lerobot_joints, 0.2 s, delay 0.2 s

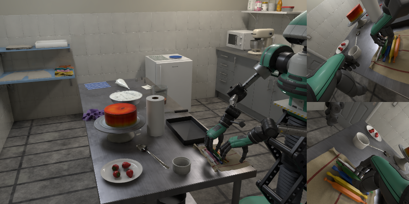R joints 43 17 -61 86 13 -71 56, 535 -8 881, 2 0 -100, 100 4 2, 9, tips 16 34 124, 21 59 125, 4 57 125, -12 55 122, -27 55 109. L joints 37 44 -40 92 65 -52 -16, 551 170 945, 11 -10 -99, -73 67 -14, 60, tips 15 -10 124, 21 -84 125, 4 -85 125, -13 -85 121, -28 -87 109. Torso joints 354. Base. Camera 1228 1047 1594, -31 -89 -34, -94 33 -1
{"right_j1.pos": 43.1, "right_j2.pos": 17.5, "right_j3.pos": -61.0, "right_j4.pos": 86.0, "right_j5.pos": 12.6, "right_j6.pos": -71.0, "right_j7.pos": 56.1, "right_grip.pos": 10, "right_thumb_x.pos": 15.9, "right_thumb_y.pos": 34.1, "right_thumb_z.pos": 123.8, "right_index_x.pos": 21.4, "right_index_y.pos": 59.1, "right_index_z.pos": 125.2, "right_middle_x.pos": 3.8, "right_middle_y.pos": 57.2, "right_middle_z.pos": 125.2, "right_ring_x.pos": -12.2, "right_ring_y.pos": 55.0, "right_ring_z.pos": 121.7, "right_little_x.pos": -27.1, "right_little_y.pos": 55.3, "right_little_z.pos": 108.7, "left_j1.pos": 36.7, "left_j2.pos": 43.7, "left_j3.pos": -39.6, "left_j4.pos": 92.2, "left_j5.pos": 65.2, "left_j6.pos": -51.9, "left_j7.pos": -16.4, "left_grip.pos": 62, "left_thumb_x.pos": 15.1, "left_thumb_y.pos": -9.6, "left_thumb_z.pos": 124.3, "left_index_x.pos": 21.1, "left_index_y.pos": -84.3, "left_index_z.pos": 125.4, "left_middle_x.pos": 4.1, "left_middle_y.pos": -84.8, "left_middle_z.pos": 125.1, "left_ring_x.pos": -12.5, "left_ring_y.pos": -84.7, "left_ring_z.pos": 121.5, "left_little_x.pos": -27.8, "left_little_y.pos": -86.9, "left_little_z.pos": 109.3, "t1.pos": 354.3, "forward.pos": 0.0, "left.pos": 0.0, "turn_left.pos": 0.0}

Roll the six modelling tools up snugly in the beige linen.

{"right_j1.pos": 41.0, "right_j2.pos": 19.5, "right_j3.pos": -61.4, "right_j4.pos": 91.4, "right_j5.pos": 12.0, "right_j6.pos": -73.3, "right_j7.pos": 56.8, "right_grip.pos": 0, "right_thumb_x.pos": 16.4, "right_thumb_y.pos": 46.2, "right_thumb_z.pos": 119.6, "right_index_x.pos": 21.0, "right_index_y.pos": 51.4, "right_index_z.pos": 122.6, "right_middle_x.pos": 4.0, "right_middle_y.pos": 53.7, "right_middle_z.pos": 123.9, "right_ring_x.pos": -12.7, "right_ring_y.pos": 53.8, "right_ring_z.pos": 121.4, "right_little_x.pos": -27.0, "right_little_y.pos": 55.4, "right_little_z.pos": 108.7, "left_j1.pos": 36.7, "left_j2.pos": 43.7, "left_j3.pos": -39.6, "left_j4.pos": 92.2, "left_j5.pos": 65.2, "left_j6.pos": -51.9, "left_j7.pos": -16.4, "left_grip.pos": 62, "left_thumb_x.pos": 15.2, "left_thumb_y.pos": -9.6, "left_thumb_z.pos": 124.3, "left_index_x.pos": 21.1, "left_index_y.pos": -83.9, "left_index_z.pos": 125.6, "left_middle_x.pos": 4.1, "left_middle_y.pos": -84.6, "left_middle_z.pos": 125.0, "left_ring_x.pos": -12.5, "left_ring_y.pos": -84.9, "left_ring_z.pos": 121.5, "left_little_x.pos": -27.6, "left_little_y.pos": -86.0, "left_little_z.pos": 109.2, "t1.pos": 354.3, "forward.pos": 0.1, "left.pos": 0.0, "turn_left.pos": 0.0}
